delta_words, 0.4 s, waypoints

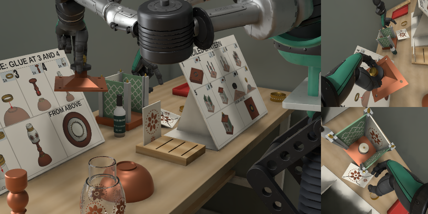R -12 414 1564, 59 78 -20, -74 62 25, 32, tips 15 23 125, 24 71 125, 6 70 125, -10 41 66, -22 39 59. L -196 266 1184, 0 100 0, 13 0 -99, 43, tips 15 -16 125, 23 -75 126, 6 -74 124, -10 -43 56, -22 -42 51. Camera 525, 1 30 95, 100 -2 0

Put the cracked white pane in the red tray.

R right 5 down 80 near 5 ccw 1 close 1t500500500r500500499l500501500 L right 0 close 15t502473494i498513497m500514495r500500500l501500501
